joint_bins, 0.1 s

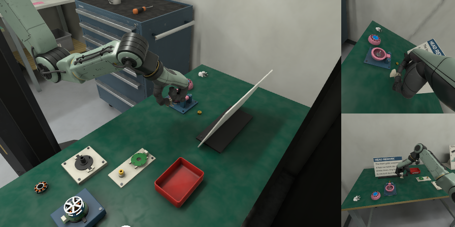R joints 18 19 98 29 -92 -45, 636 -64 94, 0 0 -100, 82 57 0, 2, tips 22 41 128, 25 69 131, 8 54 75, -13 52 68. Torso joints 663. Base. Camera 711 -661 569, -9 75 -66, 99 13 1

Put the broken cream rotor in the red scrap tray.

137 130 124 131 126 123 0 128 128 128 128 128 128 128 128 128 128 128 128 128 128 128 128
